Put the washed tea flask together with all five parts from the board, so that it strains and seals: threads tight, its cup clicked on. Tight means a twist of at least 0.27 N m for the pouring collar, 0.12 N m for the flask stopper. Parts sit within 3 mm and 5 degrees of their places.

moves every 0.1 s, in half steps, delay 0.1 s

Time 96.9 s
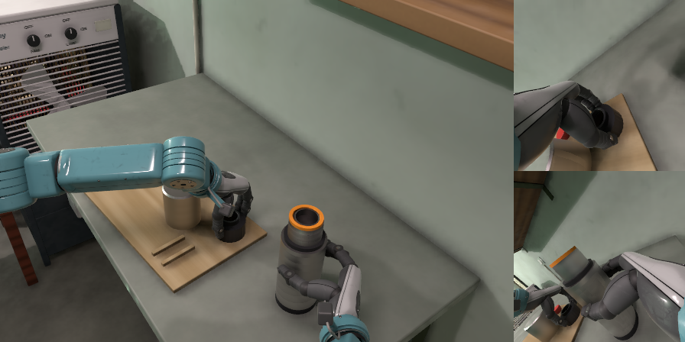C538 R526644374436518575576500565064t515509624i521588626m504588625e513645256 L496661412499600500444499417053t516490625i521422625m504422626e409618387

L502468501
L501454498
L500450497
L500446497
L501442498
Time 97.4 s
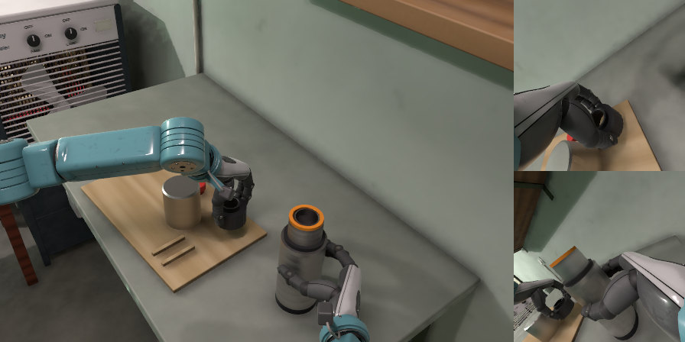C538 R526644374436518575576500565064t515509624i521588626m504588625e513645256 L497652412499600500444499417053t516490624i521422625m504422626e410615389

L503438500e509466508
L506436500500498500500
L508430494500494500500
L513424485500488500500
L519420474500482500500
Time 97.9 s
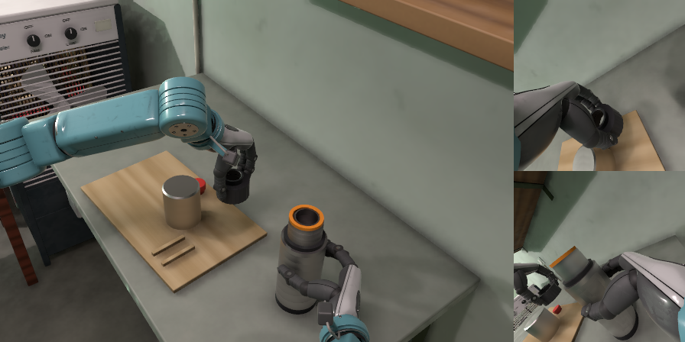C538 R526644374436518575576500565064t515509624i521588626m504588625e512645256 L498633411500600500447500415053t516490624i521422625m504422626e413607390

L524420468499478502500
L528424464499472502500
L532434462500470500500
L535452459502470501500
Rt503537492 L533468457502470501500
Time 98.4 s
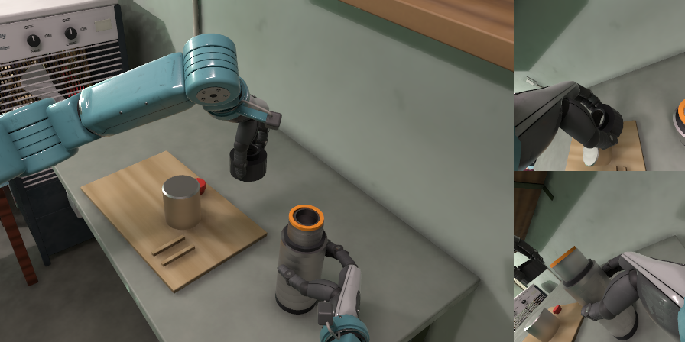C538 R526644374436518575576500565064t515509624i521588626m504588625e512645256 L505614402500600499468499405053t516490624i521422625m504422626e428597386

L537482453500472500500e560472459
L541492448500472500500e555468457
L542496447502470501500e554460451
L542496447503470500500e554456446
L541494448500474500500e550456440
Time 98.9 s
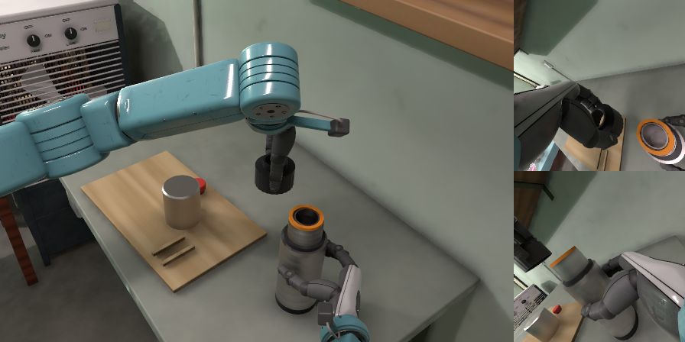C538 R526644374436518575576500565064t515509624i521588626m504588625e513645256 L516610389499600500495500400053t516490624i521422625m504422626e444588374

L540494453498476499500e546458436
L536498460500478500500e541464433
L531502466501482498500e536472439
L523512472501486498500e526482451
L515522479500488500500
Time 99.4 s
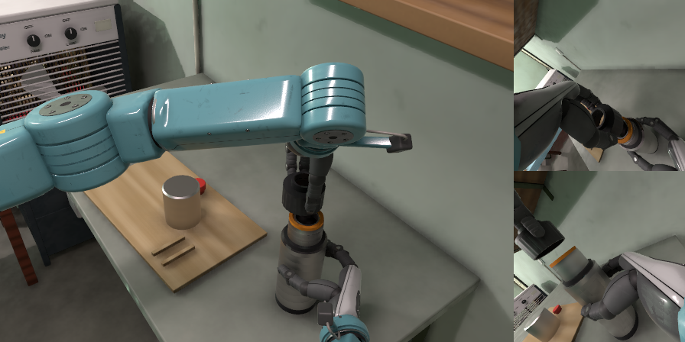C538 R526644374436518575576500565064t515509624i521588626m504588625e512645256 L525610378500600500515500401053t516490624i521422625m504422626e456578357

L509518489
L504506495
L500500500
hold
hold
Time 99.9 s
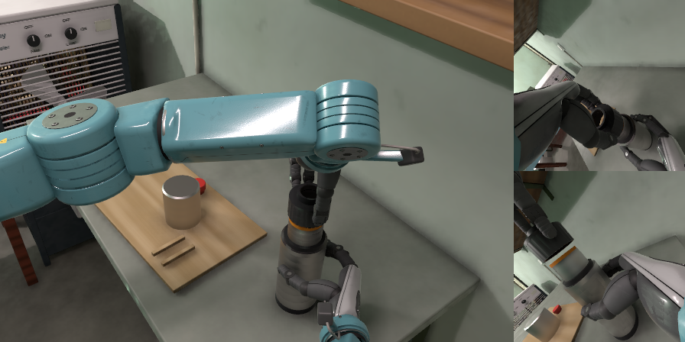C538 R526644374436518575576500565064t515509624i521588626m504588625e513645256 L527613376500600499519500402053t516490624i521422625m504422626e459577352

hold
Lt500472496m501512497
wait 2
L500502500
L500504503
L500506503499500502500e500494497
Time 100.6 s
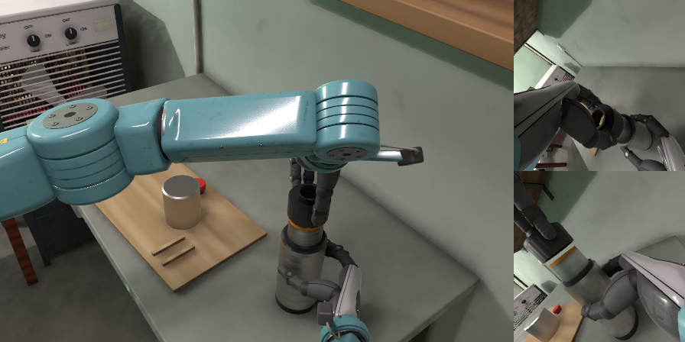C538 R526644374436518575576500565064t515509624i521588626m504588625e513645256 L526613376500600499519500402053t514491624i521422625m505422626e459578352

L500506503t502471496i499517497e500494497
L500504503e500494500
L499504502e500496500
Re500500500 Le500496497
Re500504500 L500500500499500502500
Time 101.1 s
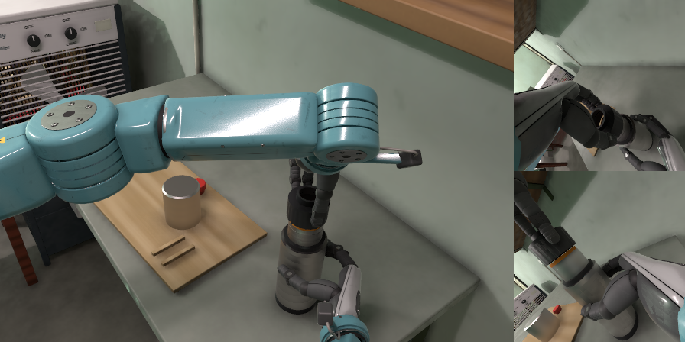C538 R526644374436518575576500565064t515509624i521588626m504588625e512644256 L526614377499600499519499402053t514490625i521422625m505422626e459576352

Lt503471495
hold
hold
hold
L500502500
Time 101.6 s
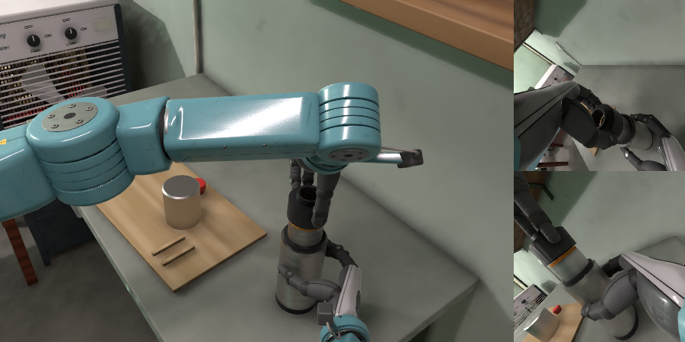C538 R526644374436518575576500565064t515509624i521588626m505588625e512645256 L526614377498600498519499402053t515490625i521422625m505422626e459577351

hold
hold
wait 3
L500502500
L500504500
L500506500
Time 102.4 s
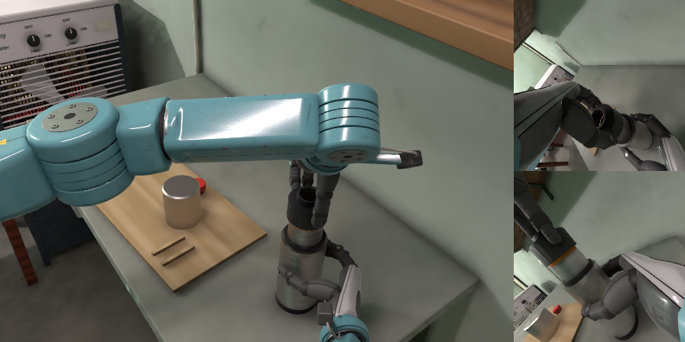C538 R526644374436518575576500565064t515509624i521588626m505588625e512645256 L526615377498600498519499402053t516490625i521422625m505422626e459577351

L500506500
L500506500
L500506500
L500508500
L500508500
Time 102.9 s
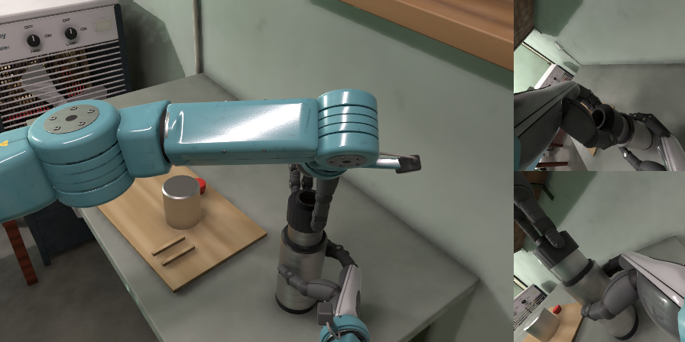C538 R526644374436518575576500565064t515509624i521588626m505588625e512645256 L526617377498600498519499402053t516490625i521422625m505422626e459578351

L500508500
L500508500
L500508500
L500506500
L499506502
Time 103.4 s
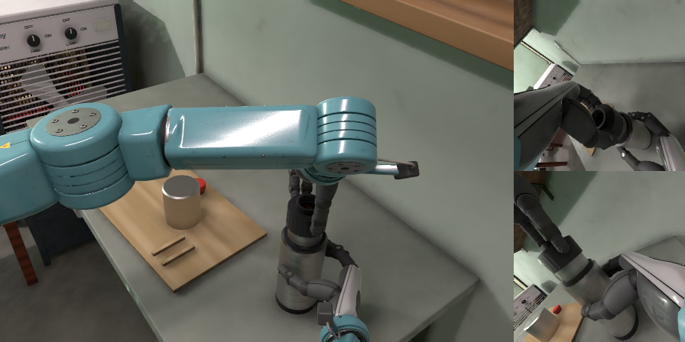C538 R526644374436518575576500565064t515509624i521588626m505588625e512645256 L527619377498600498519499402053t516490625i521422625m505422626e459579352

L499506502
L500506500
L498508499
L498508499
L500506500
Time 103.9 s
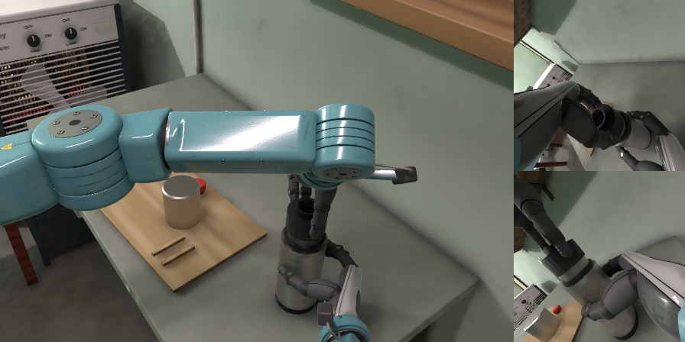C538 R526644374436518575576500565064t515509624i521588626m505588625e512645256 L526621377498600498519499402053t516490625i521422625m505422626e459580353

L500508500
L500510500
L499500502
hold
hold
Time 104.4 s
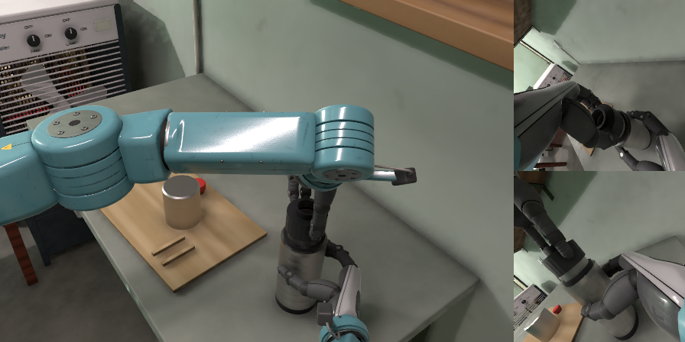C538 R526644374436518575576500565064t515509624i521588626m505588625e512645256 L526621377498600499519499402053t516491625i521422625m505422625e459580353

L500500500
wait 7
L500502500500504500500
L500502500500514500500
L500504500500524500500
L500504500498528499500
L500504500498530499500
